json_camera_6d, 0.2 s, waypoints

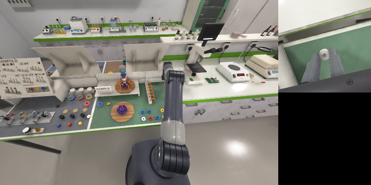R 278 -91 981, 14 64 76, 13 75 -65, 19. Base. Head -6 49. Camera 751, 0 -66 -76
{"arm": {"position": [0.278, -0.091, 0.981], "rotation": [0.983, -0.184, -0.021, 0.126, 0.749, -0.650], "gripper": 0.019}, "base": [0.000, 0.000, 0.000], "head": [-0.106, 0.855]}

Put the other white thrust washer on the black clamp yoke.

{"arm": {"position": [0.279, -0.100, 0.946], "rotation": [0.972, -0.236, 0.024, 0.195, 0.740, -0.644], "gripper": 0.014}, "base": [0.000, 0.000, 0.000], "head": [-0.106, 0.855]}
